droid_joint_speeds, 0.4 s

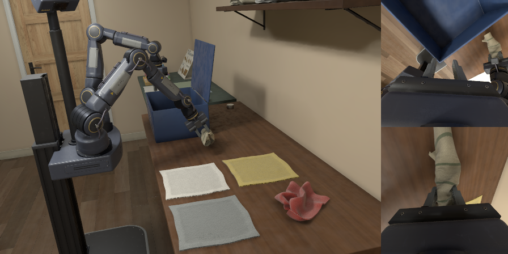R joints -36 60 -28 88 -15 16 -56, 607 -48 81, 47 0 -88, 88 1 47, 37. L joints -27 13 -16 100 -17 72 63, 416 191 302, 0 0 -100, 71 -70 0, 40. Torso joints 547. Base. Camera 247 -1635 711, 17 93 -33, 98 -20 -8

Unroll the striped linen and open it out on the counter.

[-0.49, 0.18, -0.53, 0.46, 0.09, -0.78, 0.31, 0.71, 0.00, 0.00, 0.00, 0.00, 0.00, 0.00, 0.00, 0.64, 0.000, 0.000, 0.000, 0.000]
